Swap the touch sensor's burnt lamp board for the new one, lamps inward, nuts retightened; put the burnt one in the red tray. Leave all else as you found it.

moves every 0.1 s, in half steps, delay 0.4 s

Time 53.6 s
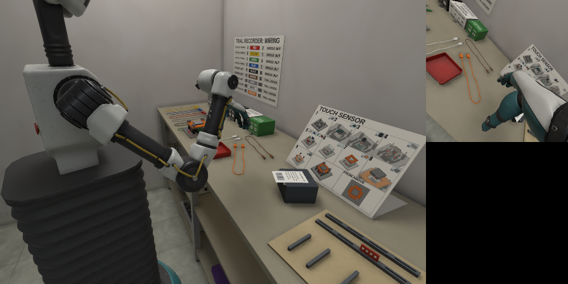C524 R519580457500600500580500560096t515488623i521606624m504606625r487607622l472604602e482593396

R496496501
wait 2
R496498501502500500500
R493500505506500503500
R491500505507502505500
R489500507509502505500
R487500508509502505500
R484500512513500508500
R482500512515502510500
R480500511516502512500
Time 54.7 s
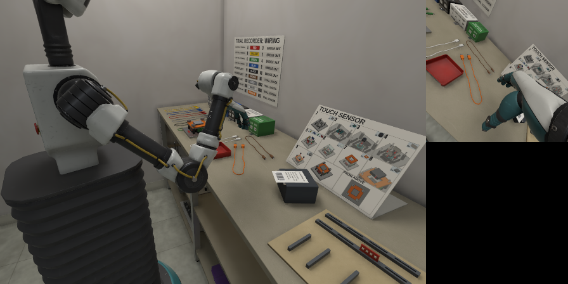C524 R518580457498600503581500559096t515488623i521606624m504606625r487607622l472604602e481593395

R478500513518502515500
R476500515520504517500
R472498514521504521500
R468496514523504523500
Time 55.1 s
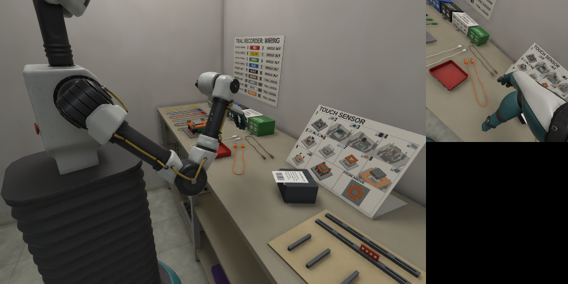C524 R515581460493599511581499558096t515488623i521606624m504606625r487607622l472604602e481594393

R466494513525506526500
R464492513524506530500
R462488511526506534500
R460484511527508538500
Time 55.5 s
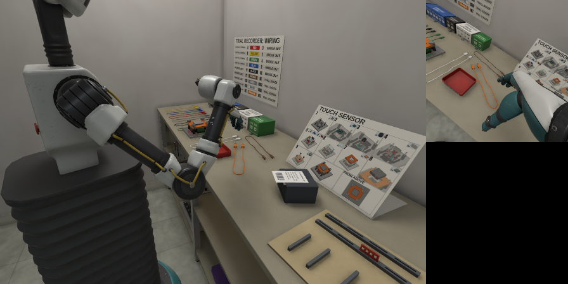C524 R510581463480594526583502556096t515488623i521606624m504606625r487607622l472604602e480596388

R459482506528508542500
R457476504528508548500
R457472502527508552500
R460466500527510556500
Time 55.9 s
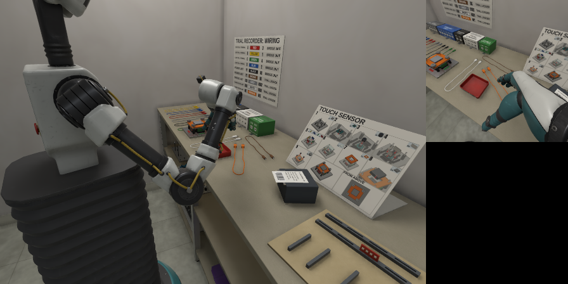C524 R503580466465584541584509554096t515488623i521606624m504606625r487607622l472604602e479597384

R462462497524510560500
R465456491523510566500
R469452488522510572500
R476446483522512578500
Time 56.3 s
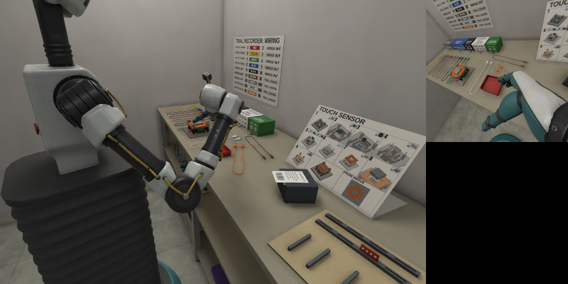C524 R494575467444560557581526552096t515488623i521606624m504606625r487607622l472604602e477598378

R485442480519510581500
R493442477517508585500
R502442474514508591500
R512442469511508596500
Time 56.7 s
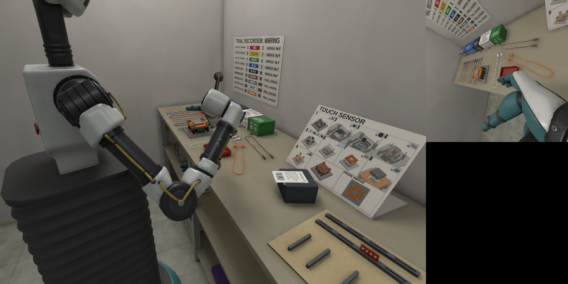C524 R487564466430515570565555553096t515488623i521606624m504606625r487607622l472604602e475598368

R523444467511506598500
R535448464508504602500
R545454464507502608500
R556462463507500610500
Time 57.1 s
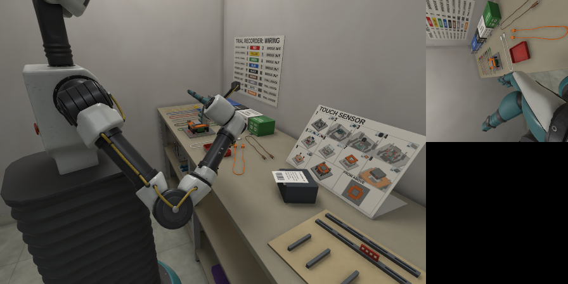C524 R487551461441467574527578557096t515488623i521606624m504606625r487607622l472604602e473597360

R564472462505498612500
R572482461504496616500
R578492462504496618500
R582506463506494620500
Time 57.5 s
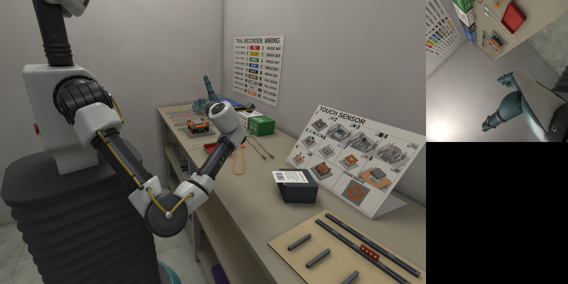C524 R496540453480434573471575560096t515488623i521606624m504606625r487607622l472604602e470595352

R582516463507492622500
R584528463509492622500
R582538465512492621500
R579548467514492621500
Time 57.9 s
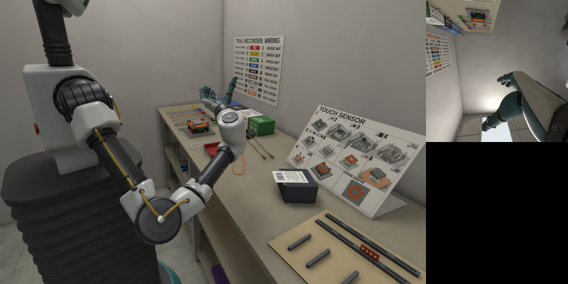C524 R514537445532438572425530559096t515488623i521606624m504606625r487607622l472604602e468591343

R575556468518492620500
R571560469520496616500
R569562471525500612500
R562564476528504605500
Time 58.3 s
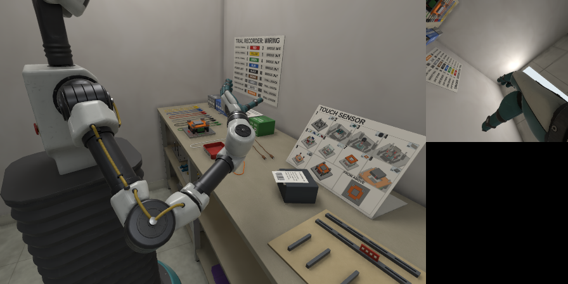C524 R532545437565478573426459554096t515488623i521606624m504606625r487607622l472604602e466587336

R558564486533506597500
R552562501534508588500
R543556522534508575500
R530544549532504561500
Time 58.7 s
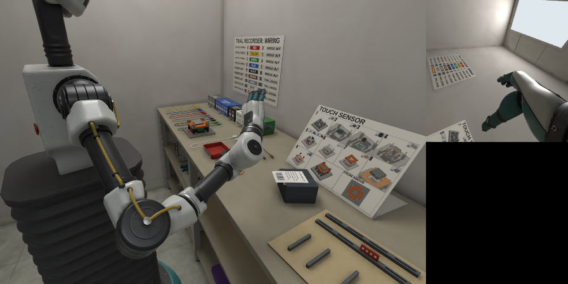C524 R546559431562521575479411542096t515488623i521606624m504606625r487607622l472604602e465585333

R514528575526498544500
R499510593520492531500
R487498607515486524500
R476490616510482517500
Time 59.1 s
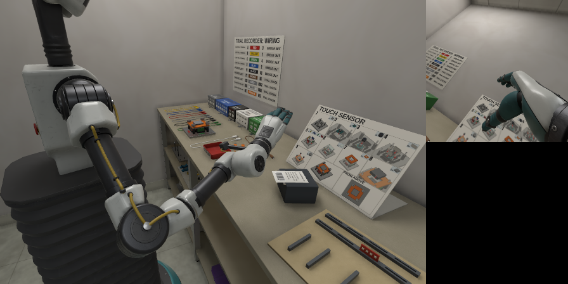C524 R555572432548536580535409520096t515488623i521606624m504606625r487607622l472604602e463595343

R467486623500478512500
R465488622491476505500
R464494616482476500500
R468504603473478494500
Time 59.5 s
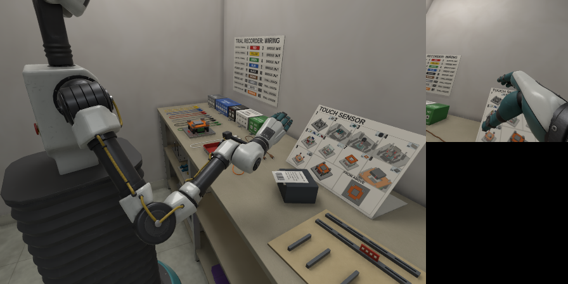C524 R555575448536534587553416511096t515488623i521606624m504606625r487607622l472604602e463604360

R472512583467480491500
R476520569463480491500
R478526558459482490500
R479530548457484490500
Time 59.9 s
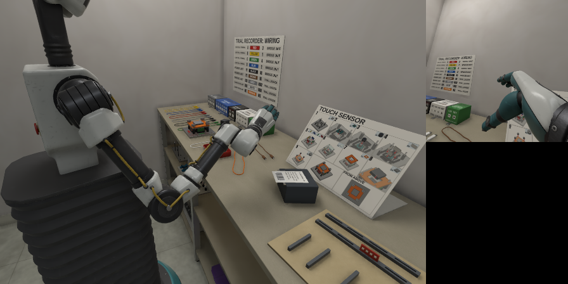C524 R547575474518541589555421526096t515488623i521606624m504606625r487607622l472604602e464607388

R481530538459484490500
R482530530461484493500
R483530524461484493500
R481528518460486495500
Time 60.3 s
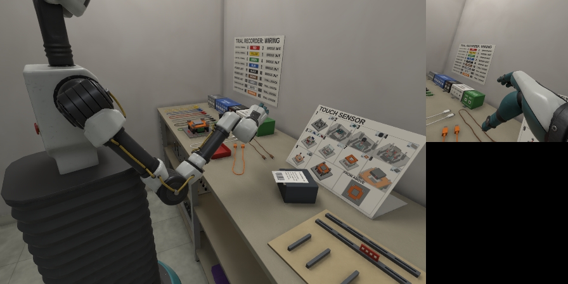C524 R543581487510562577546428552096t515488623i521606624m504606625r487607622l472604602e466604402

R480524511462486495500
R479520507464486495500
R479516505466486497500
R477514503468486498500
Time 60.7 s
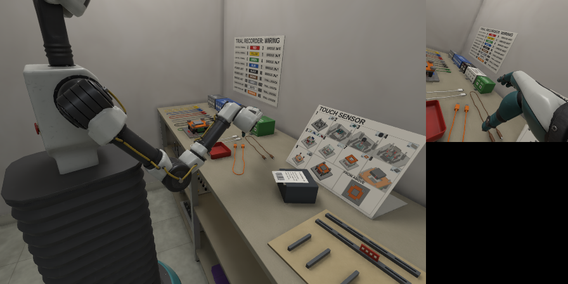C524 R539589492506581558535443575096t515488623i521606624m504606625r487607622l472604602e467600413

R478510501470486498500
R478506497472486498500
R478502497476486501500
R478502495478488501500
